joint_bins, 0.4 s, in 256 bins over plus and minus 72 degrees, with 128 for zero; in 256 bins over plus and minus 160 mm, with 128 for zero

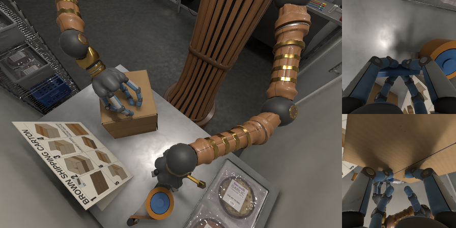R joints 43 98 -108 96 130 -47 -106, 711 -66 1121, -3 61 -79, -73 53 43, 51, tips 0 -35 178, 36 0 179, 0 36 179, -36 0 179. L joints 32 63 -70 74 58 -98 -97, 816 214 1010, 3 -2 -100, 66 75 0, 25, tips 0 24 176, 20 4 174, -5 -20 175, -22 -3 175. Torso joints 453. Base. Camera 904 208 1700, -41 -18 -89, -56 82 9

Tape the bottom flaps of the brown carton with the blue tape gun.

128 128 128 128 128 128 128 84 128 129 128 128 128 128 128 128 128 128 128 128 138 123 132 166 128 121 148 13 127 127 127 128 126 128 130 128 128 128 129 128 127 128 128 128
